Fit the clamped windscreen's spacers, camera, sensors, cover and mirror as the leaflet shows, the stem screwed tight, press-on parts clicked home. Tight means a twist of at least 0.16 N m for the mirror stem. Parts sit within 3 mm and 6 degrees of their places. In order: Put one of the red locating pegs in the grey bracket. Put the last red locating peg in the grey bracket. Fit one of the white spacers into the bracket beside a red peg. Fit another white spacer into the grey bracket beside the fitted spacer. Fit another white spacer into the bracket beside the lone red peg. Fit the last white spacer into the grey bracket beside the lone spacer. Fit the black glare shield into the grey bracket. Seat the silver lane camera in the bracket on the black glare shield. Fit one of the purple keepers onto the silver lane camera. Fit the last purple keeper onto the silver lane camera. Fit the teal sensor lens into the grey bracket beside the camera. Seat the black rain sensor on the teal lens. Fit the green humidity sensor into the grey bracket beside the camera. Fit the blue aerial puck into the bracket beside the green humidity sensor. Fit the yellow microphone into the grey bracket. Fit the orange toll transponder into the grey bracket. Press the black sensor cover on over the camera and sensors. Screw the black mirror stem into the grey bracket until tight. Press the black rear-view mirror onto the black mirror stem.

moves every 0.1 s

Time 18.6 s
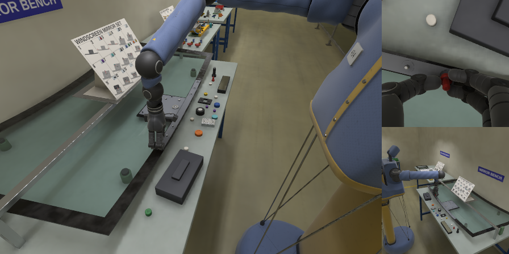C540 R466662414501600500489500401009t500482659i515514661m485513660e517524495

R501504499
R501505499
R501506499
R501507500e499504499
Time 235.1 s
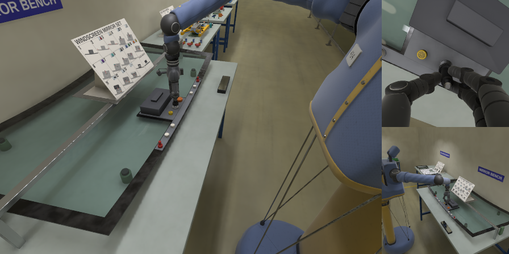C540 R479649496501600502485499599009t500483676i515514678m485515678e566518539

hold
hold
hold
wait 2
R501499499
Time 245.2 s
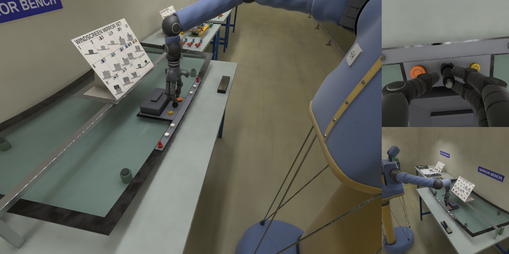C540 R480652498500600499466500406022t500477677i515522678m485521678e572529542

R499499499500451500500
R499498499500451501500e496492498
R499498498500451501500
R499498498500451501500
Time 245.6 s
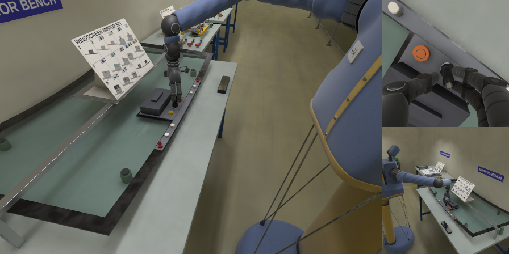C540 R479652498500600499536499407022t500477677i515522678m485522678e570525541

R500500498500450500500e494494496
R499498498500451500500
R499497497500451500500
R500496497500453501500e495491497
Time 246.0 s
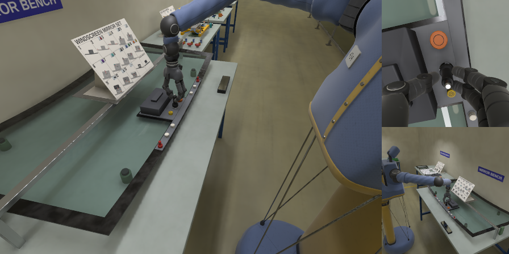C540 R478652497501600499589498454022t500477677i515522678m485522678e568522540

R501499497500454501500e495497497
R501498498500453501500
R501499497500450500500
R501498497500449500500
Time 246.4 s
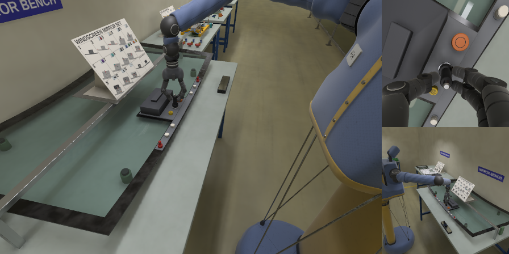C540 R478652497501600500597499523022t500477677i515522678m485522678e567520539

R501499497500449500500
R502499498500449501500e495491496
R502498497500449501500
R502497497500458501500
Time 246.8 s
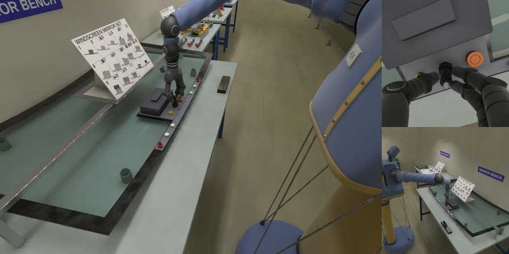C540 R479652496501600501557499582022t500477677i515522678m485522678e565515537

R502498498500472500500
R501498499500486500500
R501499499500495500500
hold
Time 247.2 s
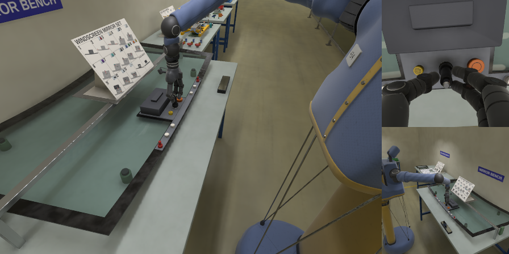C540 R479652496501600501540499592022t500477677i515522678m485522678e565514537

R501498499
hold
hold
Rt500506500i500495500m500495500
hold
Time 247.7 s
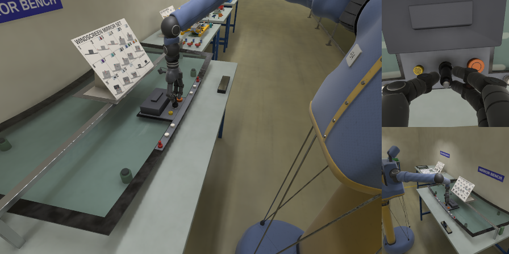C540 R479652496501600501541499591020t500479677i515521678m485521678e565514537

Rt500506500i500495500m500495500
Rt500500499i500495500m500495500
Ri500495500m500495500
Ri500499500m500495500
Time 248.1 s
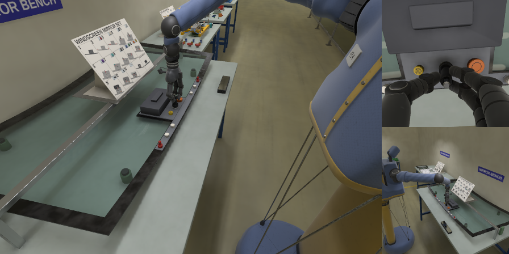C540 R479652496501600501541499591013t500480677i515516679m485515678e565514537

Rt500503499i500498499m500499499
Rt500509497i500495498m500497498
Rt500512496i500493497m500495497
hold
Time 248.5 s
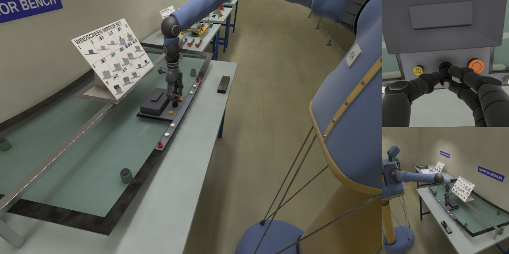C540 R479652496501600501541499591010t500481676i515515678m485513678e565514537

R501498499500502500500
R501498499500508500500t500509497m500494498
R500498499500518500500
R500498500500534500500e499507500
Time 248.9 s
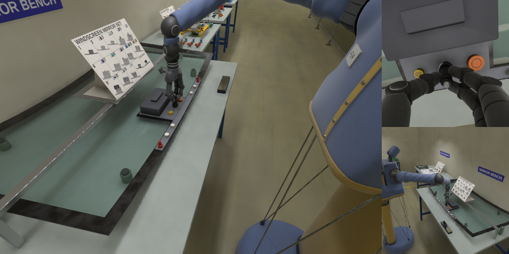C540 R479652496501600500557499582010t500482677i515515678m485513678e565515537

R500498500500546500500i500493497
R500498501500551500500t500511496i500492497m500494498
R500498501500552500500t500512495i500491496m500492497
R500498502501553500500t500513495e501511501
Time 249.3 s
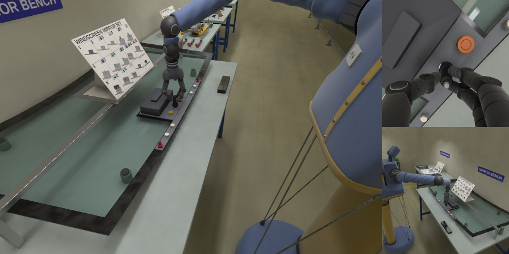C540 R478652496501600499597499522009t500482676i515514678m485513678e567520539

R500498502501551499500i500490497
R500498502501550499500
R501498502500551500500e505512503
R502498502500550500500
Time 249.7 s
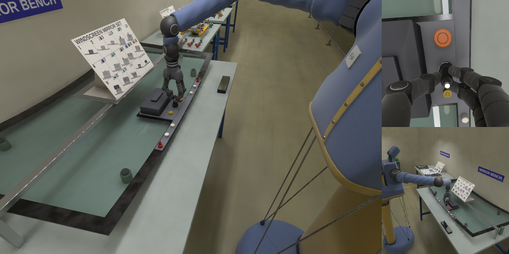C540 R478652497501600499587499451009t500483676i515515678m485514678e568523540

R502498502501549500500
R503498502501549500500e503508502
R503498502501550500500
R503498502500550500500
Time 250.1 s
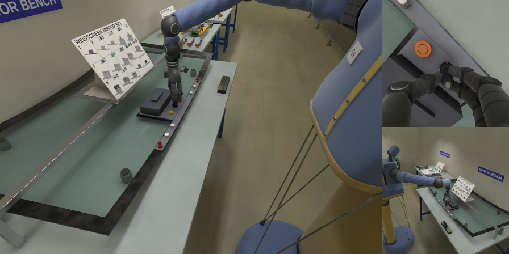C540 R478652497500600499533499406009t500484676i515515679m485515678e570526541

R504499501500550500500t500510496i500489495m500488495
R504499501500550499500e502508502
R503499500501549499500e500507500
R503498500501549499500
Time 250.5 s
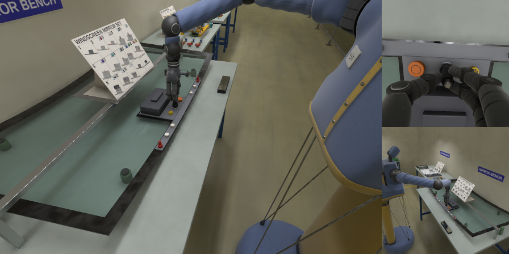C540 R479652497500600499463499407009t500484676i515515678m485515678e572530542

R504498500501550500500e503509501
R503499500500550500500e502506501
R503499499500550500500
R503498499500550499500
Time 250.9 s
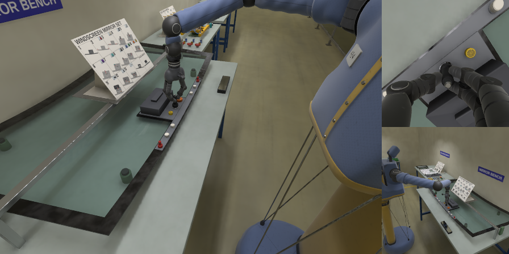C540 R480652497499600500411499455008t500484676i515516678m485515678e573533542

R502498499500549499500
R502499499501549499500e499507499
R502498499501550500500
R502498499501545500500e498504499
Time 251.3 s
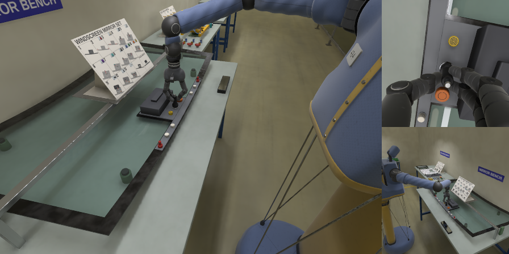C540 R480652496500600500403500524008t500484676i515516678m485514678e573536542

R502498499500533500500e497496499
R501498500500520500500e497489499
R502498500500509500500
hold
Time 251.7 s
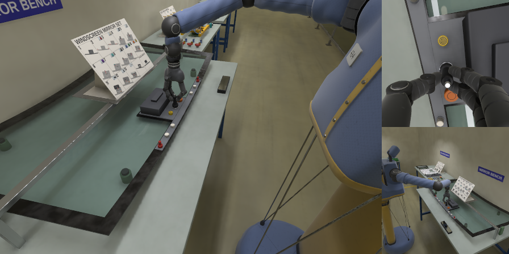C540 R480652496500600500412500548008t500483676i515515678m485514678e572533542

hold
R501498499
hold
hold
hold
R501498499
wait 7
Rt500509496m500491497
Rt500504498i500495498m500496498
Rt500499500i500501500m500501500
Rt500498500i500502500m500502500
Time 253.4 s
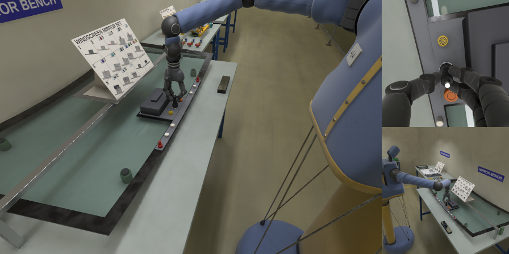C540 R480652496500600500412500547010t500482676i515515678m485514678e572533542

Rt500497500i500503500m500503500
Rt500497500i500504500m500504500
Rt500497500m500504500
Rt500499500i500503500
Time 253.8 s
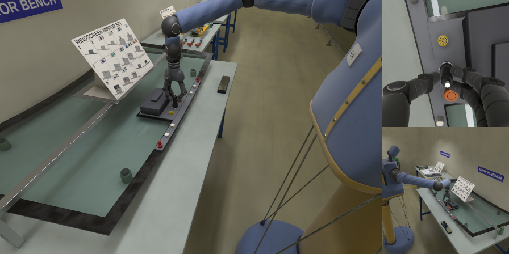C540 R480652496500600500412500548018t500479676i515520678m485518678e572533542

Rt500499500m500502500
R501499499500495500500m500502500
R502499500500488500500
R502498501500475500500
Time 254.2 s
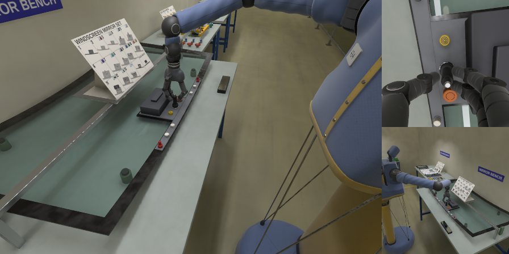C540 R480652496500600500408500540021t500478676i515521678m485521678e572533542

R502498501500461500500e500496500
R501498501500453501500
R501498500500451501500e500492500
R500498500500451500500
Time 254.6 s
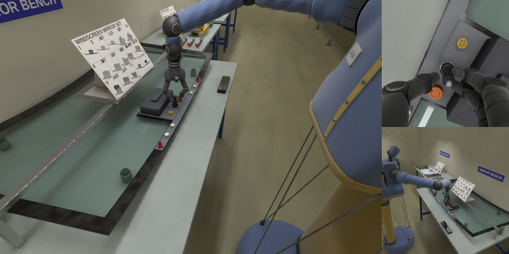C540 R480652497500600500402500479021t500478676i515522678m485521678e572531542

R500498500500450500500
R500498500500450500500e497494500
R500498500500451501500
R499498499500451501500
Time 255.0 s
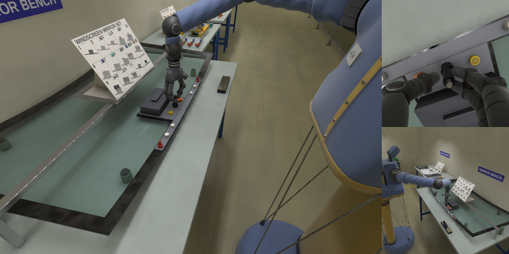C540 R480652498500600499440499420021t500478676i515522678m485521678e572528542

R499498499500451500500e494493497
R499498499500450500500
R499498499500450501500
R499499499500451501500e495493497
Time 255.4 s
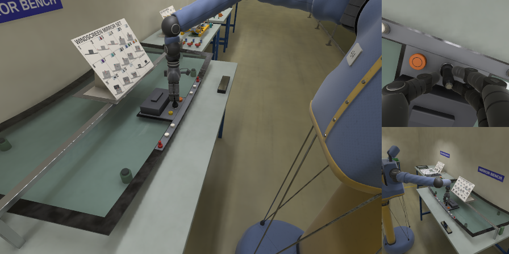C540 R479652498500600499508499400021t500478676i515522678m485521678e570525541

R500498498500450501500
R500498498500451500500
R500498498500451500500e493491496
R499498497500451501500
